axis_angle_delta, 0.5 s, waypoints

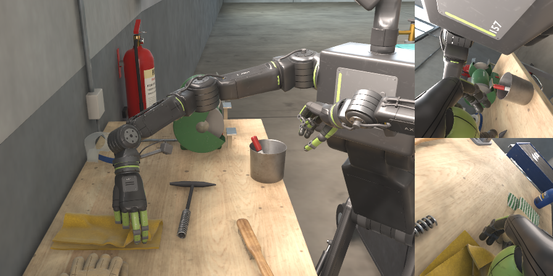R 647 -271 37, 1 -2 -100, 53 85 -1, 58, tips 15 11 124, 24 83 126, 6 83 125, -10 40 66, -22 39 60. L 271 -56 217, 11 -56 -82, 70 64 -33, 34, tips 16 -22 125, 24 -71 126, 6 -71 125, -10 -40 66, -22 -39 60. Camera 1171 486 648, -66 -65 -38, -70 71 -2

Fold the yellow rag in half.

right position: 0.2 -0.1 -0.1; gripper: 4.2; thumb: 0.0 0.9 0.0; index: 0.0 -1.0 0.0; middle: 0.0 -1.0 0.0; ring: 0.0 0.1 0.0; little: 0.1 0.0 0.0
left gripper: 3.4; thumb: 0.0 0.0 0.0; index: 0.0 -0.1 0.0; middle: 0.0 0.0 0.0; ring: 0.0 0.0 0.0; little: 0.0 0.0 0.0
